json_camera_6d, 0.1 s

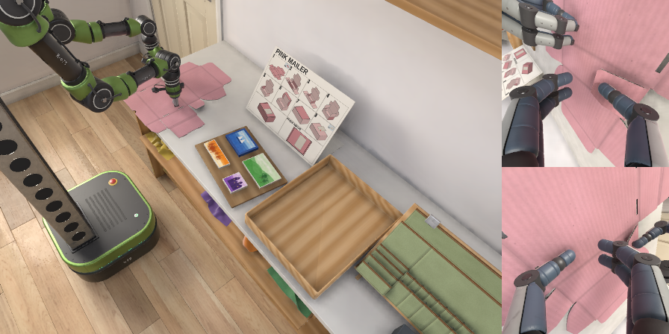R -349 -316 1547, -22 12 97, -29 -95 5, 31, tips 0 -22 145, 12 25 146, -12 25 146. L -364 -421 1596, 56 80 23, -51 11 85, 35, tips 0 27 146, 12 -25 146, -12 -25 146. Base. Camera 1089, 4 -60 -80
{"right": {"position": [-0.349, -0.316, 1.547], "rotation": [-0.931, 0.272, -0.245, -0.293, -0.955, 0.053], "gripper": 0.031, "thumb": [0.000, -0.022, 0.145], "index": [0.012, 0.025, 0.146], "middle": [-0.012, 0.025, 0.146]}, "left": {"position": [-0.364, -0.421, 1.596], "rotation": [-0.654, 0.592, -0.471, -0.513, 0.109, 0.851], "gripper": 0.035, "thumb": [0.000, 0.027, 0.146], "index": [0.012, -0.025, 0.146], "middle": [-0.012, -0.025, 0.146]}, "base": [0.000, 0.000, 0.000]}

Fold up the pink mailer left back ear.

{"right": {"position": [-0.350, -0.310, 1.555], "rotation": [-0.930, 0.272, -0.247, -0.291, -0.956, 0.044], "gripper": 0.055, "thumb": [0.000, -0.047, 0.148], "index": [0.012, 0.025, 0.146], "middle": [-0.012, 0.025, 0.146]}, "left": {"position": [-0.386, -0.461, 1.589], "rotation": [-0.655, 0.590, -0.472, -0.513, 0.112, 0.851], "gripper": 0.039, "thumb": [0.000, 0.030, 0.147], "index": [0.012, -0.026, 0.146], "middle": [-0.012, -0.026, 0.146]}, "base": [0.000, 0.000, 0.000]}
